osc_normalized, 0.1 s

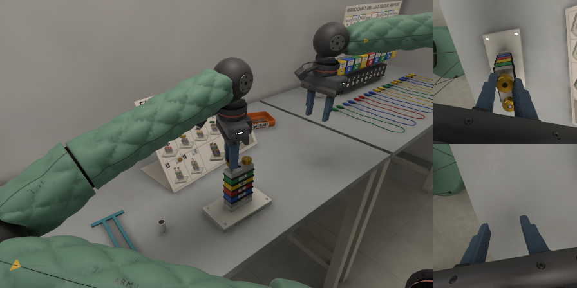R 631 8 221, 0 0 -100, 93 38 0, 46. L 529 309 177, 0 0 -100, 100 -1 0, 24. Camera -14 489 561, 83 -22 -51, -26 -96 -2

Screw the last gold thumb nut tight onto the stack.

[0.000, 0.000, 0.000, 0.000, 0.000, 0.000, 0.16, 0.006, 0.002, -0.010, -0.001, 0.000, 0.111, 1.00]
